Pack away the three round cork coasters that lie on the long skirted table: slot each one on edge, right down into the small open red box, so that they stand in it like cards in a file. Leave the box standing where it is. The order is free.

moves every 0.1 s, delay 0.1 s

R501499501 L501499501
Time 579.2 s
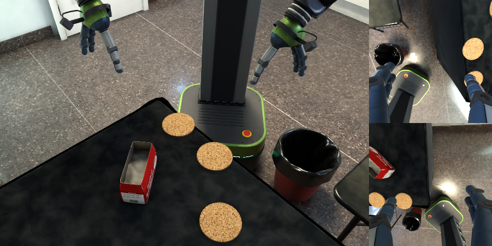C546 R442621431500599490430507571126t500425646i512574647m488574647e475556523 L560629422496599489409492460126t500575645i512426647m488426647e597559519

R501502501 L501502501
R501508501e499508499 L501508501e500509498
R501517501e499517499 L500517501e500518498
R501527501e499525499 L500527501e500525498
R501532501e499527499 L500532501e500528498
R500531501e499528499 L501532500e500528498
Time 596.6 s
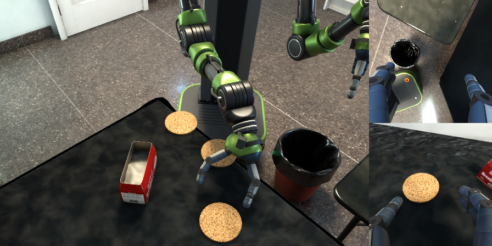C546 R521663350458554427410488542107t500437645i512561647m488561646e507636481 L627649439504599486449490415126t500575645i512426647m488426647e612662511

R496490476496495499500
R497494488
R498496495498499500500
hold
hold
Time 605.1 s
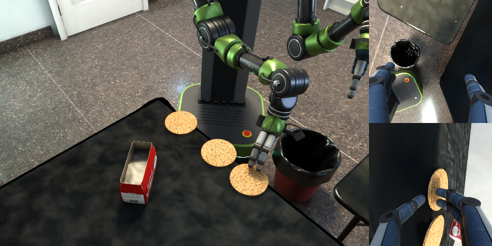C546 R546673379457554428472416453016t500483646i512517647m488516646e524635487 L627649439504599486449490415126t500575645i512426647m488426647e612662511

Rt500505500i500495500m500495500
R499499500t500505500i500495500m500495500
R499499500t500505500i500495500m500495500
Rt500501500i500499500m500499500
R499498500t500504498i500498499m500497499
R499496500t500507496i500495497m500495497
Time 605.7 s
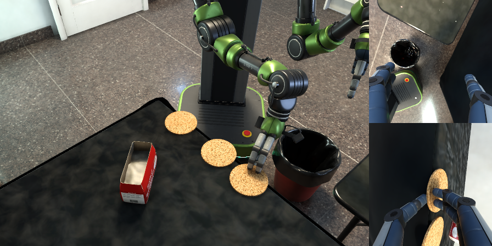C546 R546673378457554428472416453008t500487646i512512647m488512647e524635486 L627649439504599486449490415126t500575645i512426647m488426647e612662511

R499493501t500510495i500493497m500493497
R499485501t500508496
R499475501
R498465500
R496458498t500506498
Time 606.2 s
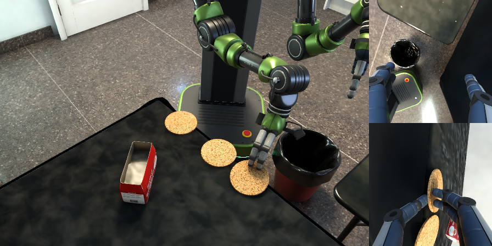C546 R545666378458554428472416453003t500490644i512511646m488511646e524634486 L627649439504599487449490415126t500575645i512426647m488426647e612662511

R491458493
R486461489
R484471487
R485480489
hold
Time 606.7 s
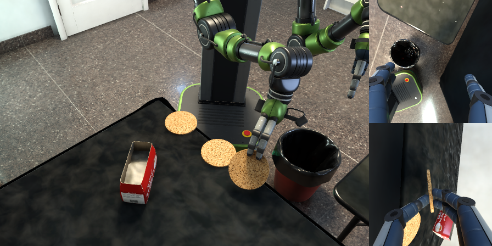C546 R541653374458555428472416453002t500491644i512510646m488510646e523630481 L627649439504599487449490415126t500575645i512426647m488426647e612662511

hold
R498498500
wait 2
R499499501500499501500
R498499502500497501500
R497500502499493503500
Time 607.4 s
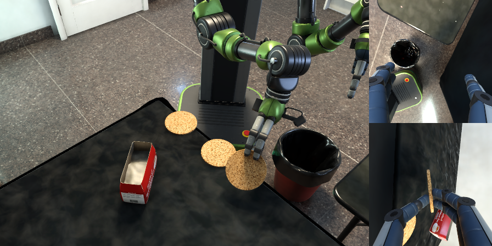C546 R540651373458554428473416453002t500491644i512510646m488510646e523629481 L627649439504599487449490415126t500575645i512426647m488426647e612662511

R496500503499490504500
R495501503499486506500
R494500504499482508500
R493500504499480510500
R492500504500478511500
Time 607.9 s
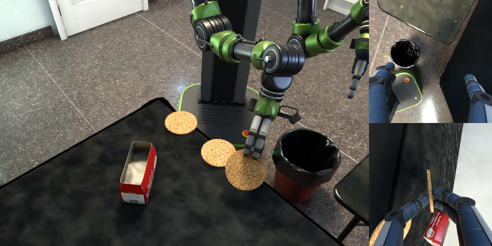C546 R539652374467551421487414450002t500491644i512510646m488510646e520635485 L627649439504599487449490415126t500575645i512426647m488426647e612662511

R492499503500478512500
R491499503501478512500
R490498502502478512500t500504499i500494498m500494498
R489498502502479513500
R488496501503479514500
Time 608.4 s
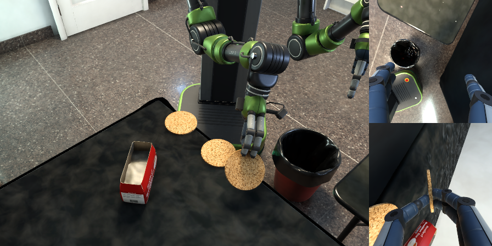C546 R536652374485548414517415449002t500491644i512510646m488510646e516640488 L627649439504599487449490415126t500575645i512426647m488426647e612662511

R487496501503480514500
R485494501504480514500
R483493500504480514500
R481492500505480515500
R480491499505480515500
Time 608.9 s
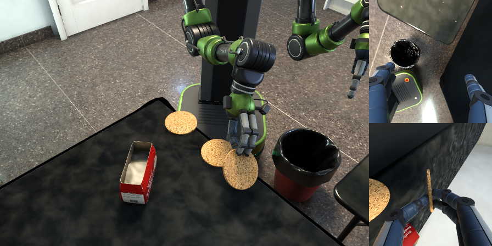C546 R531650374500551414546424454002t500490645i512510646m488510646e512642489 L627649439504599487449490415126t500575645i512426647m488426647e612662511

R477490499506481515500
R475488499506481515500
R471486499507482516500
R468484499507482516500
R465482498508483516500
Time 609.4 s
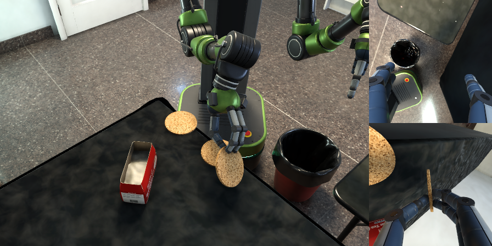C546 R522646374510560421572440464002t500490645i512510646m488510646e508641486 L627649439504599487449490415126t500575645i512426647m488426647e612662511

R461481498508483516500
R457479498509484517500
R453477498510484517500
R448475499512485517500
R444474498513486517500
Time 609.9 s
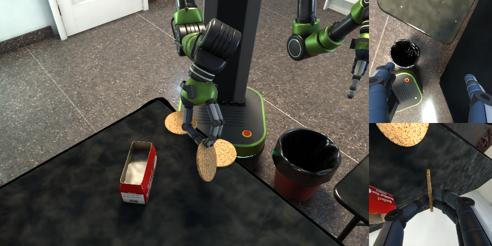C546 R506639373513572432590462477002t500490645i512510646m488510646e501635479 L627649439504599486449490415126t500575645i512426647m488426647e612662511

R441474498515488516500
R440475497516489515500
R442478496518491513500
R446482495520492511500
R455488494521494509500
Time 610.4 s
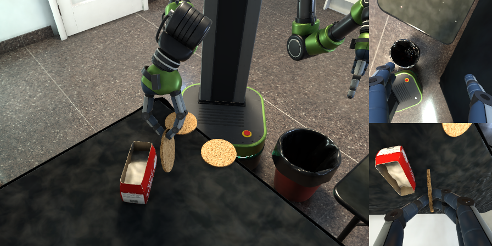C546 R483630372506587451598485487002t500490645i512510646m488510646e493623469 L627649439504599486449490415126t500575645i512426647m488426647e612662511

R464493494521495506500
R474497495519496504500
R482498497516497503500m500494497
R489499499512498502500
R494499501508499501500
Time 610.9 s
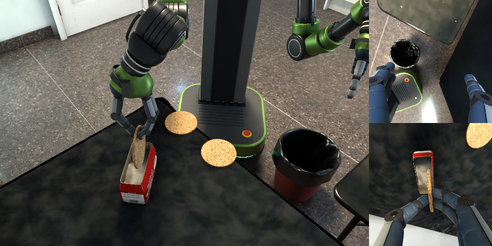C546 R470628371502597477599495491002t500490645i512510646m488509646e488607461 L627649439504599486449490415126t500575645i512426647m488426647e612662511

hold
R498499502
hold
hold
hold
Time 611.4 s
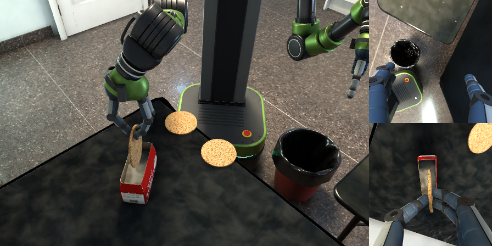C546 R469628371502598482600496491002t500490645i512510646m488509646e488605460 L627649439504599487449490415126t500575645i512426647m488426647e612662511

R500500502498499501500
R500502502496498502500
R500506504493496505500
R500510505490495506500
R501517507490495507500
R501524506491496506500
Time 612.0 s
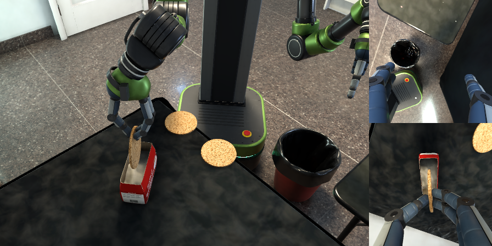C546 R469630371498597474600501495002t500490645i512510646m488509646e489615464 L627649439504599487449490415126t500575645i512426647m488426647e612662511

R501531505494497504500
R500535503
R499535502
R499533501
R500527501
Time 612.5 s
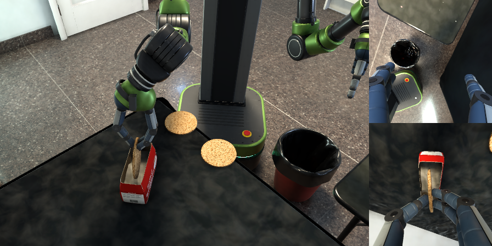C546 R469643372495595468600505498002t500490645i512510646m488509646e490625470 L627649439504599487449490415126t500575645i512426647m488426647e612662511

R500521501
R500513502
R500508502t500504499i500495498m500496498
R500505501t500501500i500498500m500499500
Rt500499500i500501500m500501500
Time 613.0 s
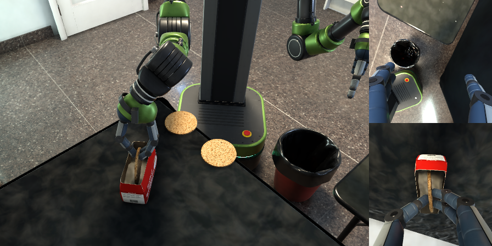C546 R469650372495595468600505498002t500490645i512510646m488509646e490627472 L627649439504599486449490415126t500575645i512426647m488426647e612662511

Rt500498500i500502500m500502500
Ri500503500m500502500
Rt500499500i500502500
Rt500498500
Rt500498500i500501500m500501500
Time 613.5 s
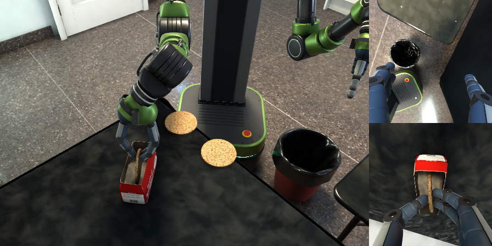C546 R469650372495595468600505498007t500488645i512512646m488512646e490627472 L627649439504599487449490415126t500575645i512426647m488426647e612662511

R499499502t500498500m500502500
Ri500501500
Rt500499500
R500499501
R501498501
R503495500
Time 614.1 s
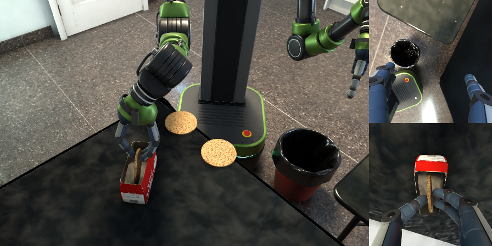C546 R469650372495595468600505498011t500485645i512513646m488513646e490627472 L627649439504599486449490415126t500575645i512426647m488426647e612662511

R506492500
R511488501500499501500
R517486503500499503500
R525486506499497506500t500493500i500507500m500507500
R533488511499495510500
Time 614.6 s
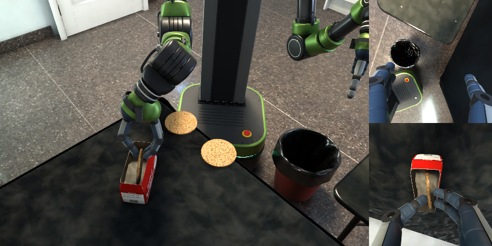C546 R473647373493595468600507499011t500485645i512514646m488514646e493626471 L627649439504599487449490415126t500575645i512426647m488426647e612662511

R541495517499493514500
R549501523499491518500
R554508527499490520500
R556513531499489522500
R556517533499488523500
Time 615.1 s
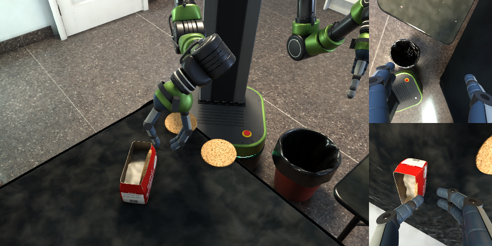C546 R491646379477591465596528510025t500478645i512520646m488520646e506635480 L627649439504599487449490415126t500575645i512426647m488426647e612662511

R556519534499488524500
R555520533498488524500
R555521533498488523500
R554524533498488523500
R553526533499488523500
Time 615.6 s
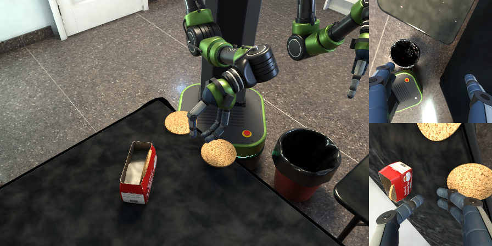C546 R513654392455579458579557524025t500478645i512520646m488520646e517646496 L627649439504599487449490415126t500575645i512426647m488426647e612662511

R551528531499488523500
R547530528499488523500
R541530523498489521500
R533528517498490518500
R523523512499492514500
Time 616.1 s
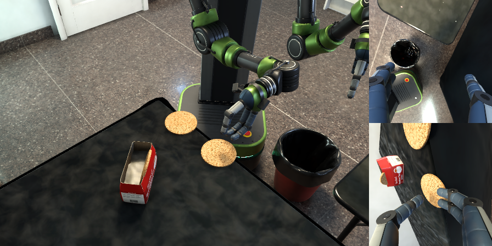C546 R532665402440562449553578533025t500478645i512520646m488520646e523650506 L627649439504599487449490415126t500575645i512426647m488426647e612662511

R513518507499494510500
R507511504
R502506502500498503500
hold
hold
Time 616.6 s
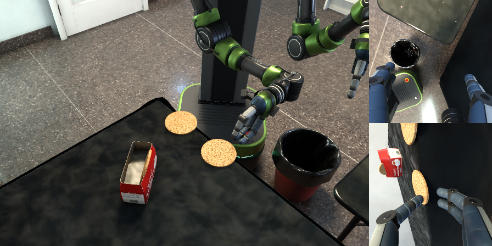C546 R537671404437554444541584536025t500478645i512520646m488520646e524651508 L627649439504599487449490415126t500575645i512426647m488426647e612662511

hold
R497500499
R495501497
R491502493
R487503490
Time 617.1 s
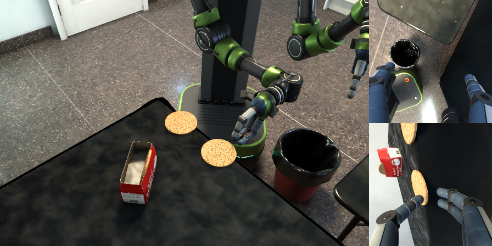C546 R536671403437554445540584536025t500478645i512520646m488520646e524650508 L627649439504599486449490415126t500575645i512426647m488426647e612662511

R485502488
R486502489t500504500i500496500m500497500
R489500491
R492500495t500504500i500496500m500496500
R496499497t500504500i500496500m500496500
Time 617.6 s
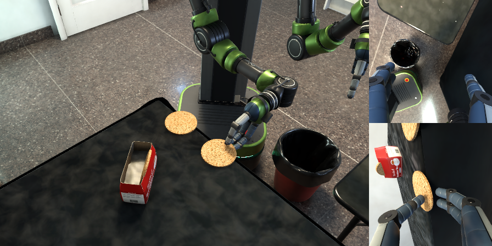C546 R531672399437554445541584536018t500482645i512517646m488518646e522650506 L627649439504599487449490415126t500575645i512426647m488426647e612662511

Rt500504500i500496500
R498499500t500504500i500496500m500496500
Rt500504500i500496500
Rt500504500i500495500m500496500
R498499500t500504500i500495500m500496500
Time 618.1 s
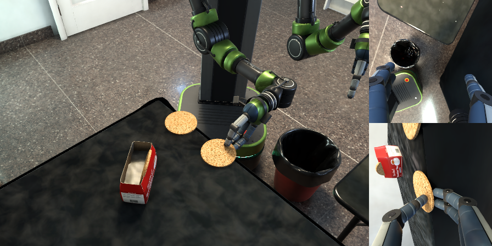C546 R530672399437554445541584536008t500487645i512512647m488513646e522650506 L627649439504599487449490415126t500575645i512426647m488426647e612662511

R499496500t500499500i500499500
R499491500t500501499i500499499m500501500
R499479500t500504498i500497498m500499499
R498468499t500508497i500494498m500496498
R492459495t500509497i500493498m500494498
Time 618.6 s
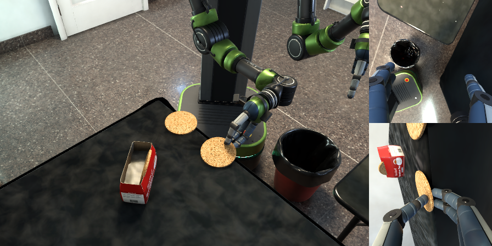C546 R530667398437554445541584536004t500489645i512510646m488512646e522650506 L627649439504599487449490415126t500575645i512426647m488426647e612662511

R486458490
R483465488t500506498
R484476488m500495498
R489487492
hold
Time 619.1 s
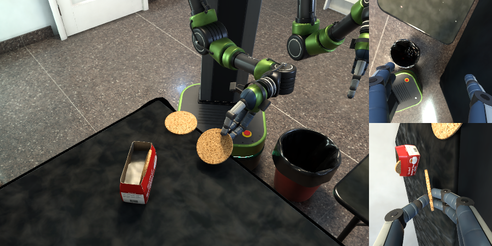C546 R525655394437555445541584536002t500491644i512509646m488510646e520649503 L627649439504599487449490415126t500575645i512426647m488426647e612662511

hold
R499498501
hold
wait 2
R498497500500501498500
R495493499499502496500
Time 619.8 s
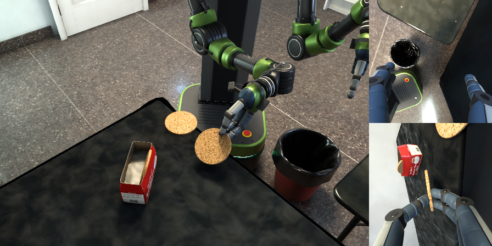C546 R524655393437555445541584536001t500491644i512508646m488510645e520649503 L627649439504599487449490415126t500575645i512426647m488426647e612662511

R490485497499503493500
R485478495499505489500
R478470492499506484500
R472464490499508481500
R467462489499509478500
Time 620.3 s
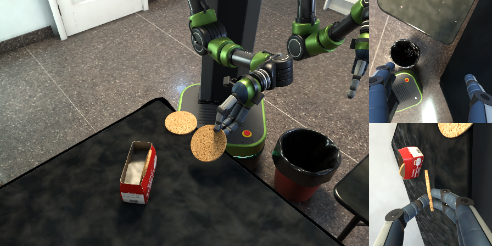C546 R519646391443563448556577532001t500491644i512508646m488510645e519647498 L627649439504599486449490415126t500575645i512426647m488426647e612662511

R463461488499509477500
R460462487499509476500
R458463486499509476500
R456465486499510476500
R455468486499510476500
